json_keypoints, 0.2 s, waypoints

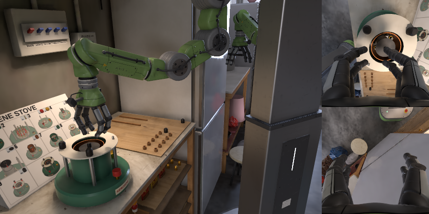R 466 -295 318, 0 0 -100, 0 100 0, 126, tips 18 -74 147, 18 74 147, -18 74 147, -18 -74 147. L 87 650 222, 0 1 -100, 77 64 1, 36, tips 19 26 146, 18 -26 147, -18 -26 147, -18 26 147. Base. Camera -659 726 542, 87 -37 -33, -41 -91 -4
{"right": {"points": [466.2, -294.5, 438.2, 466.0, -367.8, 318.4, 466.0, -221.7, 318.1], "thumb": [18.4, -73.8, 146.7], "index": [18.4, 73.6, 146.7], "middle": [-18.4, 73.6, 146.7], "ring": [-18.4, -73.7, 146.7]}, "left": {"points": [87.4, 648.8, 341.6, 108.6, 668.3, 221.7, 65.6, 632.2, 221.4], "thumb": [18.6, 26.0, 146.4], "index": [18.4, -26.1, 146.7], "middle": [-18.4, -26.0, 146.8], "ring": [-18.4, 26.2, 146.6]}, "base": [0.0, 0.0, 0.000]}

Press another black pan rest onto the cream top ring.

{"right": {"points": [465.7, -294.1, 438.5, 465.6, -367.1, 318.5, 465.6, -221.0, 318.5]}, "left": {"points": [171.7, 590.2, 333.4, 193.0, 608.7, 213.5, 150.8, 572.2, 213.3], "thumb": [18.6, 25.6, 146.8], "index": [18.4, -25.4, 146.6], "middle": [-18.4, -26.3, 146.3], "ring": [-18.4, 27.2, 146.7]}, "base": [0.0, 0.1, 0.000]}
